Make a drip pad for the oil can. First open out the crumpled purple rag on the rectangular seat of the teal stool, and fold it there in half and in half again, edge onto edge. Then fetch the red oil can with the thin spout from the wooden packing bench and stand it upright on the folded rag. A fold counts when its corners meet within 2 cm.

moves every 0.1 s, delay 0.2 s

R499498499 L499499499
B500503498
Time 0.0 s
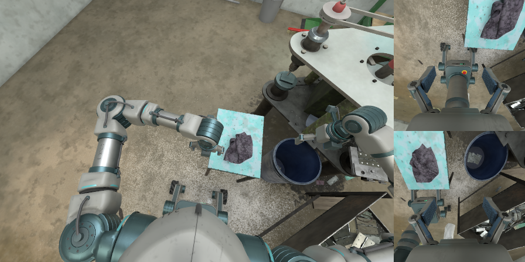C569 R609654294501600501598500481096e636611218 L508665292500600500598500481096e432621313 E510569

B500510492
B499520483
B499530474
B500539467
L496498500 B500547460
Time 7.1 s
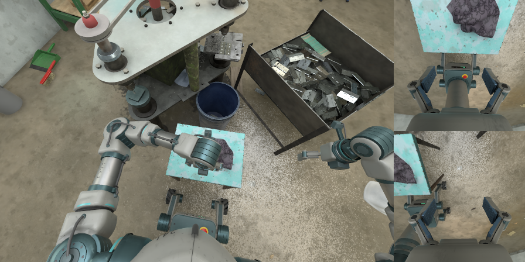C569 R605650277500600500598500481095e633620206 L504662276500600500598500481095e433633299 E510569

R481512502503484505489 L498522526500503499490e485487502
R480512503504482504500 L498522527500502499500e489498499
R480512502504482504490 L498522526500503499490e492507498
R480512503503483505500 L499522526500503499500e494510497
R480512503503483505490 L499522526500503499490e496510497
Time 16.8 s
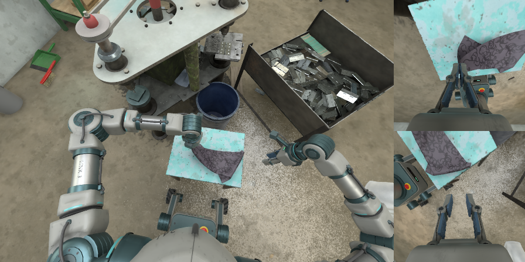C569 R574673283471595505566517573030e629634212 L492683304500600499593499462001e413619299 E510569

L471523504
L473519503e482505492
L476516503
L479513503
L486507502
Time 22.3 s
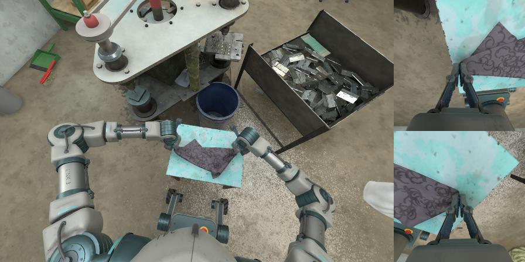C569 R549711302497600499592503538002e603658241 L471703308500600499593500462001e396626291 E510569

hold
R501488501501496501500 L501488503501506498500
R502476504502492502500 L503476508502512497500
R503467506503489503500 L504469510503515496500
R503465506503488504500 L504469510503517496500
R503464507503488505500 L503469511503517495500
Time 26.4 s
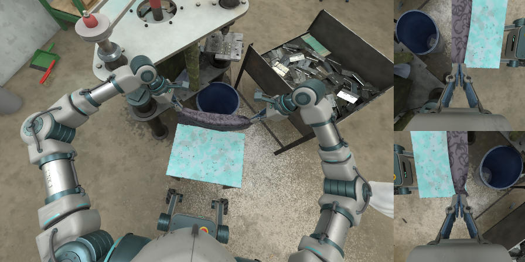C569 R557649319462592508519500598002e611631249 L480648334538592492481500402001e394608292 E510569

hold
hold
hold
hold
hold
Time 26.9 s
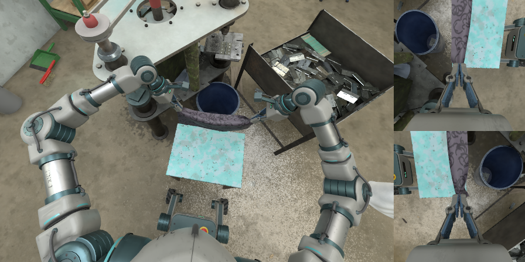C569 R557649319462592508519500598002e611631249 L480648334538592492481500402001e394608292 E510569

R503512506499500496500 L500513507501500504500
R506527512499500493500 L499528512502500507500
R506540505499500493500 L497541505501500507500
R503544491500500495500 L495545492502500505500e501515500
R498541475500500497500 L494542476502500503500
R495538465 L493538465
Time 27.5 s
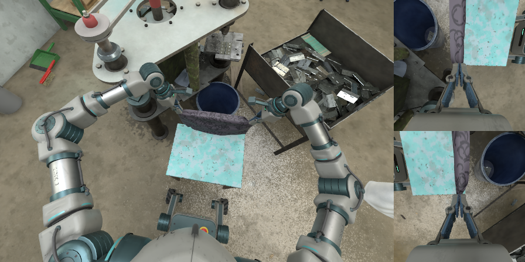C569 R559662321469595505519501598002e609634249 L479662336531595493481499402001e398611293 E510569

R494537461 L492537461
R494537460 L492536460
R494536460 L492535460
R494535460 L492534460e488514489
R494532463 L493532463e490512491
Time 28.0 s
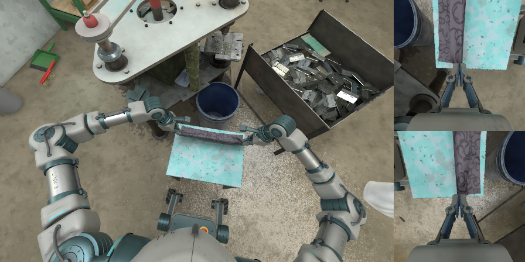C569 R556684303471596506519500598002e615645235 L476684318529596495481501402001e389620288 E510569

R495529468e507507479 L494528468
R496525472 L494524472
R496521474500499500500 L494521474
R496520476 L495520475
R497517479 L496517480
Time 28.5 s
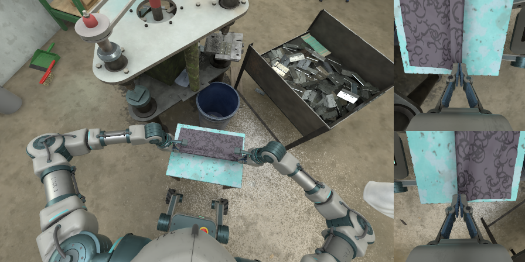C569 R552700285471595506519500598002e619650221 L472700301529596495481500402001e383626282 E510569

R499510487 L498509488
L499502495500501500500
hold
hold
R498504496500500499500 L499503496
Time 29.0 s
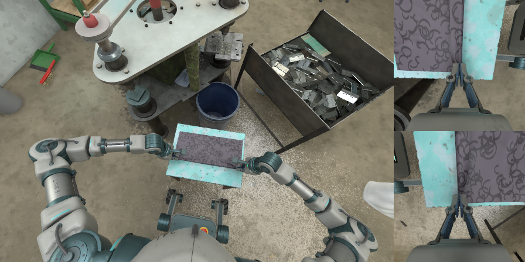C569 R551707279471595506519500598002e621651216 L471707294529596495481500402001e381630280 E510569

R497509492500500499524 L500508492500500500524
R498507493 L500506492
R499501495 L500501495
R498499494499500496500 L500499495501500504500
R497499492498500490500 L500499493502500509500
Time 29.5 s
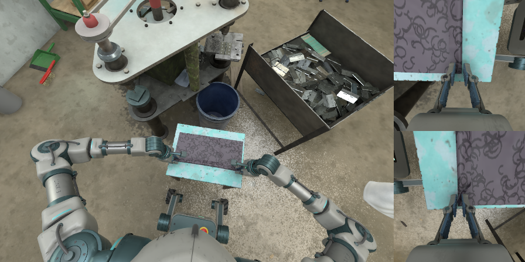C569 R551710277471596505519500598018e620652215 L471709292529596495481500402025e381632279 E510569

R496500490498500486500 L500499490502500513500
R495499489498500485500 L501499487502500515500
R495498490498500485500 L501499488503500515500
R496499491498499487500 L500499491503500512500e524500515
R498499495498500493500 L500498494501500507500e515499509
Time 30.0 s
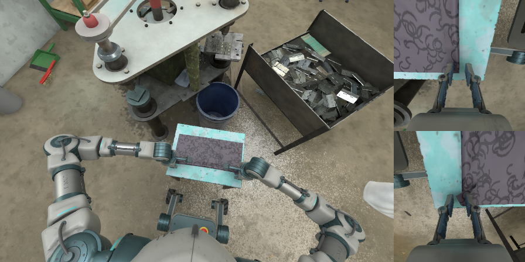C569 R549710272491600502519500598026e617655220 L471710287509600498481500402025e388633284 E510569

R499498498499500498500
hold
hold
hold
hold
R500499499 L500499499
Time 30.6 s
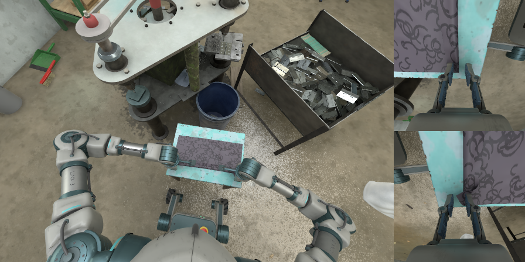C569 R548710271500600500519500598026e613658224 L471710286500600500481500402025e394634288 E510569

R500500499 L500500499
R500501499 L500501499
hold
R500501499 L499500500
hold
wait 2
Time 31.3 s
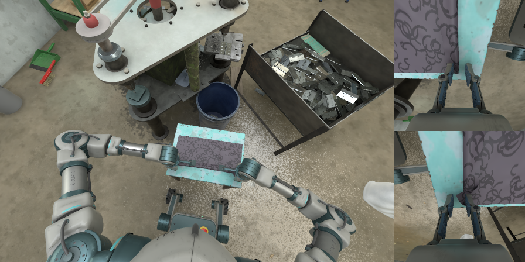C569 R548711271500600500519500598026e613658224 L471711286500600500481500402025e394634288 E510569

R501487502499501500500 L500486502500499500500
R504475505499504500500 L499474506500496500500
R508473512500509499500 L496473514500491501500
R512479518500515499500 L494479521500485501503
R514482522500517500500 L494482525500482500500
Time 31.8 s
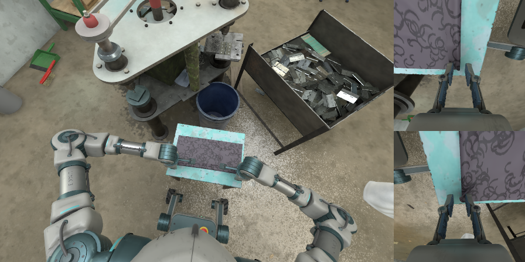C569 R549705272500600500522500598026e614656225 L471705287501600500484500401025e393631288 E510569

R515482523500518500503 L494482526500482500500
R516482522500518500500 L493482526501482500500
R515482523501518499500 L493482526501482500500
R515482522501517499500 L493482527500483500500e500489502
R516482522500517500500e500489512 L493482527500483501500
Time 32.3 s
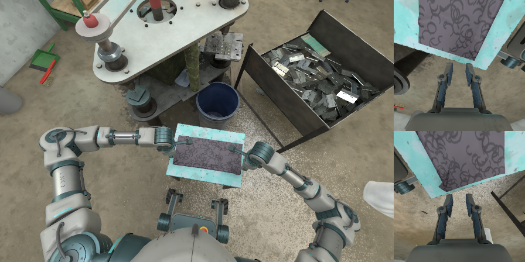C569 R557696283500600499550501586029e614652229 L468695300500600500515500401028e390626287 E510569

R516482522500518500500e502485513 L493482526501482501500
R516482522501518499500e503482514 L493483525501482500500
R513484519501515499500e501485511 L494484522500485500500
R510487515500512500500 L495487517500488500500
R506492508500507500500 L497492509
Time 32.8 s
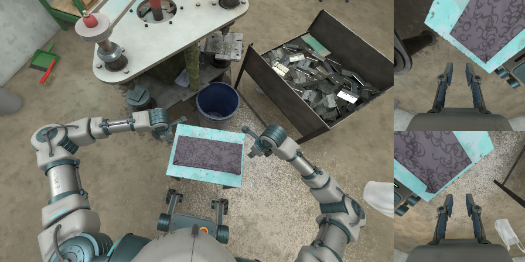C569 R565686295500600499576500565029e615645234 L464686314500600500547500412028e389621288 E510569

L499497503501498500500
hold
hold
R493503490503498497500 L502503490
R486509481505496494503 L505509480500499500500
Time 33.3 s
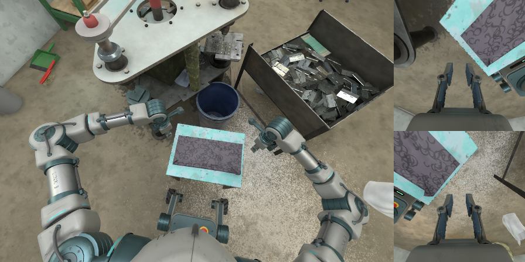C569 R568684299500600499583500556029e615643236 L463683320500600500556500417028e390620288 E510569

R480513473507495492500 L507513472500498500500
R476516468509494491500 L509515468500497500500
R475517466509493490500 L509517466500497500500
R475517466509493489500 L509517466499498500500
R475516467509493490500 L509516466499498500500e506511501
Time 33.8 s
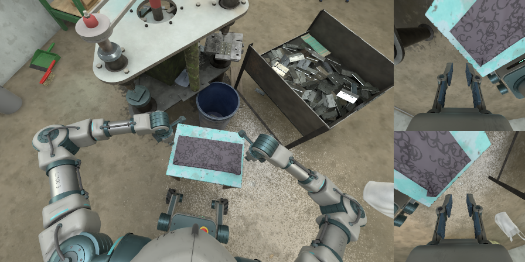C569 R560689289511599510578485561032e615647233 L466689309500600501559501419028e390623288 E510569

R476515468508493490500 L509515468500497500500e507511502
R481512474506495492500 L507512474e506511501
R487509482504497495500 L505509482500499500500e504508501
R493503491503498497500 L503503490
R498500496
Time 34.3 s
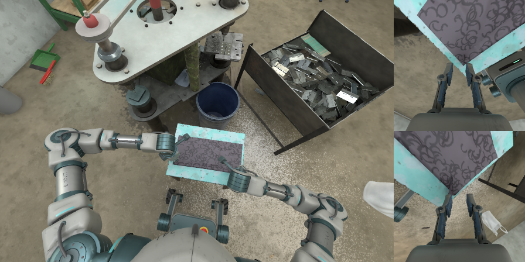C569 R548698273527592527566462565032e608658233 L470698292499600500562501422028e392629288 E510569

hold
hold
R502507501499500500500 L499508499499499499500
R504515503 L499517499
R505518504 L499520499
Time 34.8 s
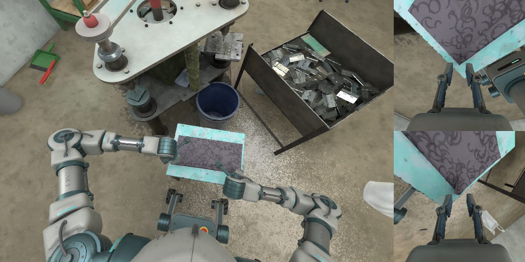C569 R546699270529591530564458565032e607659233 L471699290499600500562501422028e393630288 E510569

R504515504499500501485 L500517499500500500486
R503510502 L500510499
R502505501500500500471 L500504500500500499473
R501502500 L500500500
R500502500 L500500499
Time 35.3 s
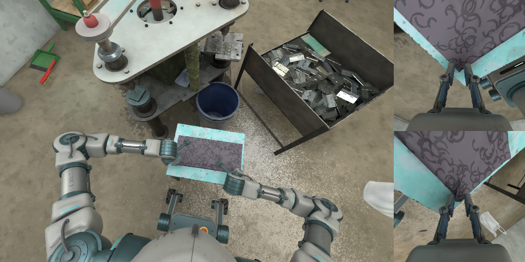C569 R548708273528592528564460566017e608660230 L471708290500600499563499423015e393635287 E510569

hold
hold
hold
R501495499499496505500 L499495499501505497500
R502491499498492509500e519483491 L499491499502511494500
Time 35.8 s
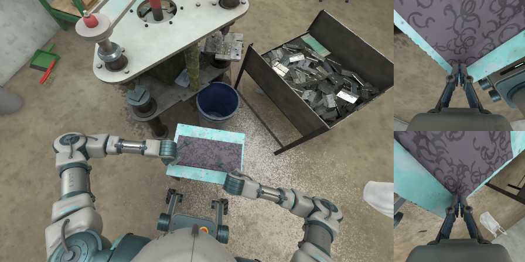C569 R548709273529592528564460566002e608660230 L471709290501600499563499423002e393635286 E510569

R503489499498489511500e523478488 L499488498503514492500
R504489499498488512500 L498488498503515491500
R503489499497487512500 L499489498502515491500
R503489499497487512500 L499489498502515491500
R503490499498488512500 L499490498503515491500
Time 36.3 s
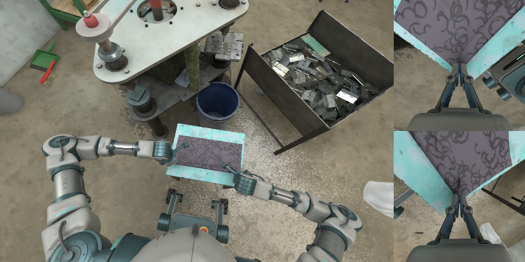C569 R549706273511595529558470576002e617652225 L470705290512599501547496412002e387633283 E510569

R503491499498488513500 L499492497503515490500
R503493499498487513500 L498494497502515490500
R503495499498487512500 L498495498502515491500
R503495499497488512500 L498495499503515491500
R503495499497488512500 L498496498503515491500
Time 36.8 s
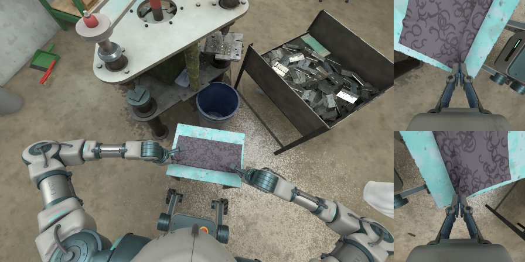C569 R551701272483596524543485589002e626641215 L469701289529596500520494402002e377629277 E510569

R503495499498488512500 L498496497502515491500
R503496499498488511500 L499496498502515492500
R502497499499488507500 L499497498503516495500e498495500
R500498498499488502500 L499498496504516499500
R499499496500488496500 L500500495504515503500
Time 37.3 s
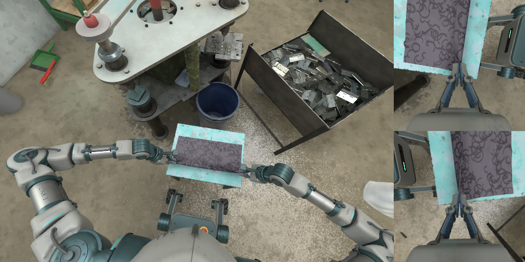C569 R552700272458590513523496597002e630635209 L469700288543590494491498400002e372627271 E510569

R499501495501489492500 L501501495505515506500
R498502495501489491500 L501501495505515508500
R498501496501489491500 L501501494505515509500
R498501496501489490500 L501501495506515508500
R498501495501489490500 L501501495506516508500
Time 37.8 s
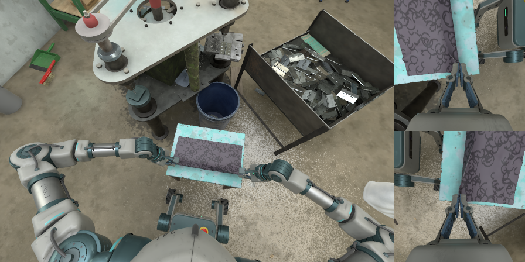C569 R552700270463593505501495600002e629636212 L469700286535593489462504407002e375626275 E510569

R498502496501489491500 L501502495505515508500
R499503496501489491500 L502503496505515508500
R498505496501489490500e492504517 L501504496505515508500e519499515
R498506496501490490500 L501505496506515508500e519499515
R498506497501490491500 L501507496506515508500
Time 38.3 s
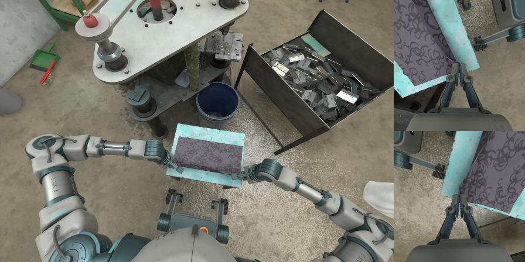C569 R551702268479598501480495598002e626639219 L469702284518598491437505422002e383626282 E510569

R498507497501489491500 L501507496505515508500
R499506497501490492500 L500506497504513506500
R499504497501492493500 L500505496504511505500
L500502497503507503500
R499499499500499498500
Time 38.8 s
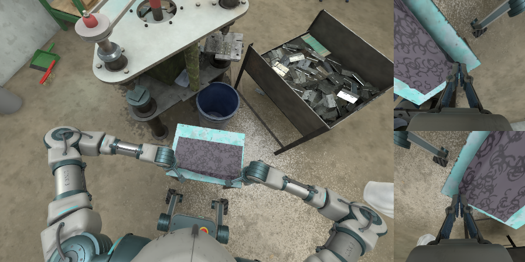C569 R550706267496600500461498592002e621642227 L470706282503600498418501443002e393627289 E510569

hold
hold
R500504498500499500510 L499503499500500500510
R501508497500499500524 L498507498500500500524
R501506497 L497505497
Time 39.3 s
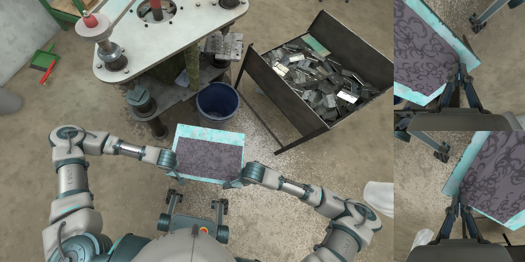C569 R550707267500600500458500591002e620643229 L470707281500600501415500448002e395628290 E510569

R502501496 L497501498
R504499492 L493499495500500500500
R505499488 L489499492
R506500485 L487500491
R506500486 L488500492499500500500
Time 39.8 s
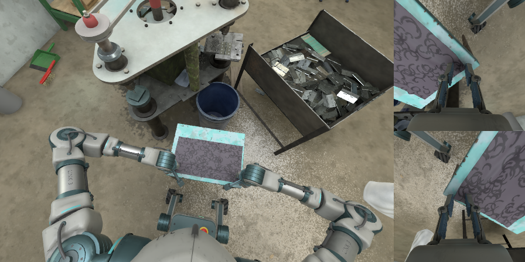C569 R551710264500600500457500590026e621643226 L468709280500600500415500448026e393629288 E510569

R504499492 L492499495
hold
R500499499 L499499499
hold
hold
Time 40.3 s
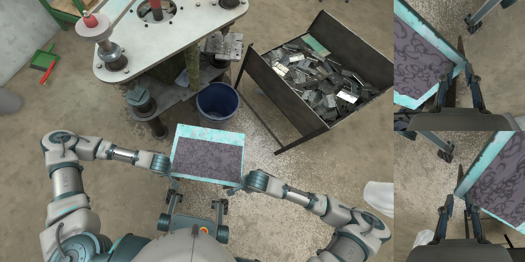C569 R553710260500600500457500590026e623642222 L463710277500600500415500448026e389628286 E510569

R500499499 L500500499
R500500499
R500501499 L500500500
L500500500
L500500499
hold
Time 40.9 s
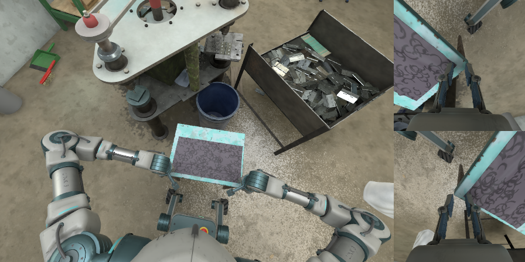C569 R553710259500600500457500590026e623642222 L463710277500600500415500448026e389629286 E510569

hold
hold
R500500499
L500500500
L500501500
L500501499
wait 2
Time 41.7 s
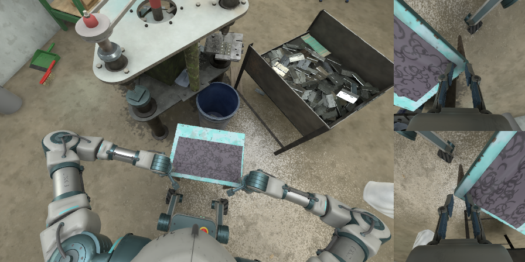C569 R553710259500600501457499590026e623643222 L463711277500600499415500448026e389629286 E510569

R500488501499502500500 L499488501500498500500
R501477504499504500500 L499477504500495500500
R502479509500509500500 L500478509500490500500
R503488513500514500500 L501487512500485500500
R504492515500516499500 L500493515500482500500
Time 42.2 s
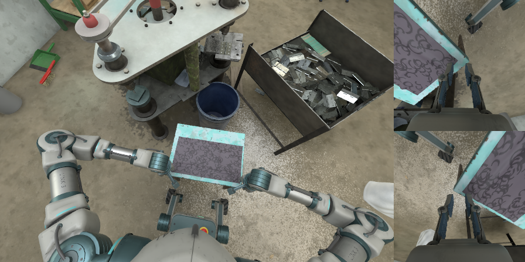C569 R554705261500600500462500592026e624641222 L463705278500600500418500443026e388627286 E510569

R504492515500516499500 L500493516500482500500
R504493515500515500500 L500493515500482500500
R504493515500515500500 L500493515500482501500
R505493515501516499500 L500493515500482501500e503496503
R504493515501516499500 L500493516501482500500e502495502
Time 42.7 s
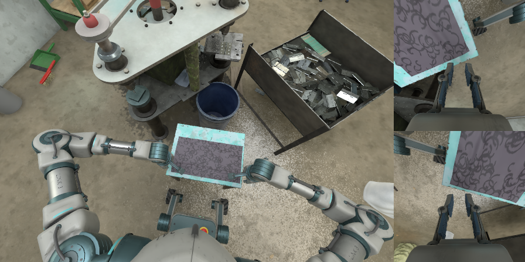C569 R556701269500600499490501599026e623640225 L463701287500600499441500419026e387625285 E510569

R504493515500516500500 L500493515501482500500
R505493514500516500503 L500493515500482500503
R505493514500516500500 L501493515500482500500
R504492515501516499500 L501492516501482500500
R504492515501516499500 L500492515501482500500
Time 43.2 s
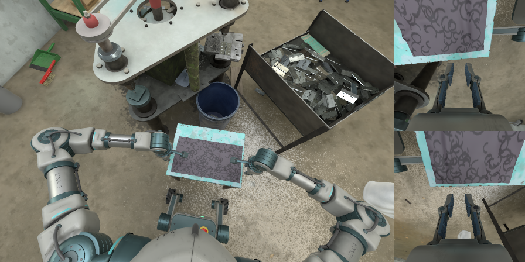C569 R559698277500600499520501598029e622640227 L464698296500600499471499404028e387624286 E510569

R504493515500515500500 L500493515500482500500
R505493515500515500500 L500493515500482500500
R504493515500516500500 L500493515500482500500
R504493514500516499500 L500493515501482500500
R504492514501516499500 L501493515501482500500e506496505
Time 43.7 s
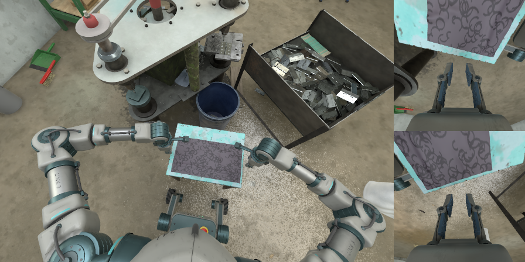C569 R562695286500600499548501588029e620640231 L464695304500600500505500400029e388623287 E510569

R504492514501516500500e496497509 L501492515500482500500
R504493515500515500500 L500492516500482500500
R505493515500515499500 L500493516501482500500
R505493514500515499500 L500493514501483500500
R504493512501513500500 L500494511500486500500
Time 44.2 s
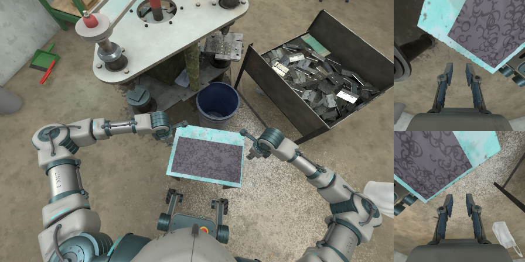C569 R564692294500600499572501569029e619639235 L465692313500600500539500408029e390622288 E510569

R502495508501509500500 L500495508500490500500
R501497503500505500500 L500497504500495500500
hold
hold
hold
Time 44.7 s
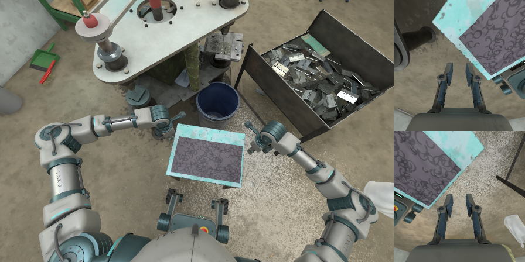C569 R566690298500600499583501555029e617639237 L465690318500600500556500417029e391621289 E510569

R493507510501499499500 L510507506501499500500
R486516520 L520516512
R484522521501499500500 L522522513
R486523517502499500500 L519524510
R491523511 L513523506
R496523505 L506523502501500500500
